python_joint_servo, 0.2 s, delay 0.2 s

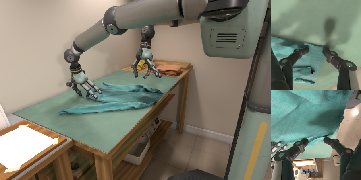R joints 83 32 -88 117 -71 -4 -8, 439 -13 952, 0 34 -94, -100 0 0, 35, tips 0 -27 145, 23 103 129, 0 26 146, -23 102 129. L joints 85 1 -143 26 -40 49 -30, 732 143 840, 3 -20 -98, 99 14 0, 31, tips 0 25 145, 23 -102 130, 0 -23 147, -23 -103 129. Torso joints 767. Base. Camera 36 769 1207, 46 -81 -36, -87 -49 -1
right.servo_j([1.444, 0.566, -1.534, 2.034, -1.240, -0.074, -0.133])
right.gripper.move(0.035)
right.move_thumb(0.000, -0.027, 0.145)
right.move_index(0.023, 0.103, 0.129)
right.move_middle(0.000, 0.026, 0.146)
right.move_ring(-0.023, 0.102, 0.129)
left.servo_j([1.480, 0.011, -2.494, 0.453, -0.702, 0.859, -0.518])
left.gripper.move(0.031)
left.move_thumb(0.000, 0.025, 0.145)
left.move_index(0.023, -0.102, 0.130)
left.move_middle(0.000, -0.023, 0.147)
left.move_ring(-0.023, -0.103, 0.129)
torso.move(0.767)
base.move(0.000, 0.000, 0.000)

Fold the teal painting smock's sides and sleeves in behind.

right.servo_j([1.444, 0.566, -1.534, 2.033, -1.240, -0.073, -0.133])
right.move_thumb(0.000, -0.027, 0.144)
right.move_middle(0.000, 0.025, 0.147)
right.move_ring(-0.023, 0.103, 0.130)
left.servo_j([1.480, 0.012, -2.492, 0.455, -0.702, 0.857, -0.518])
left.gripper.move(0.019)
left.move_thumb(0.000, 0.020, 0.145)
left.move_middle(0.000, -0.017, 0.147)
left.move_ring(-0.023, -0.104, 0.129)
